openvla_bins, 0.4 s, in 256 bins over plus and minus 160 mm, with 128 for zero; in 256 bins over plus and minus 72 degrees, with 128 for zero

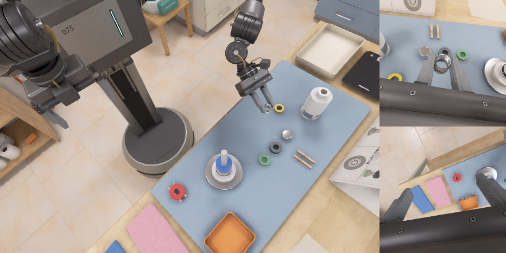R -237 -42 518, 12 45 88, 81 -56 17, 110. L 264 -68 768, 52 84 12, -83 54 -16, 26. Base. Camera 840, -12 -45 -88

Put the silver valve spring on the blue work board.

128 128 128 128 128 128 255 153 131 177 127 127 126 55 128 128 128
